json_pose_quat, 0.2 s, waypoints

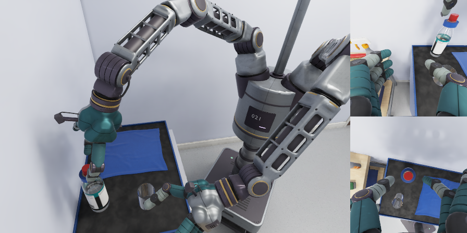R 992 -408 273, 31 -22 -92, -55 -84 2, 94, tips 0 -62 232, 37 164 207, 0 60 235, -37 157 213. L 1000 -128 161, 64 -64 -43, -71 -71 0, 110, tips 0 71 232, 37 -68 235, 0 -68 235, -37 -68 235. Camera 1224 85 834, -67 -42 -61, -55 84 2
{"right": {"position": [0.992, -0.408, 0.273], "rotation": [0.063, 0.940, -0.280, 0.185], "gripper": 0.094, "thumb": [0.000, -0.062, 0.232], "index": [0.037, 0.164, 0.207], "middle": [0.000, 0.060, 0.235], "ring": [-0.037, 0.157, 0.213]}, "left": {"position": [1.000, -0.128, 0.161], "rotation": [0.204, 0.782, -0.322, 0.493], "gripper": 0.110, "thumb": [0.000, 0.071, 0.232], "index": [0.037, -0.068, 0.235], "middle": [0.000, -0.068, 0.235], "ring": [-0.037, -0.068, 0.235]}}

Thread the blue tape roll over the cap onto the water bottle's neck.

{"right": {"position": [0.962, -0.403, 0.312], "rotation": [0.063, 0.941, -0.280, 0.181], "thumb": [0.000, -0.063, 0.232], "ring": [-0.037, 0.164, 0.207]}, "left": {"rotation": [0.203, 0.782, -0.322, 0.493], "gripper": 0.111, "thumb": [0.000, 0.071, 0.231], "middle": [0.000, -0.067, 0.235]}}
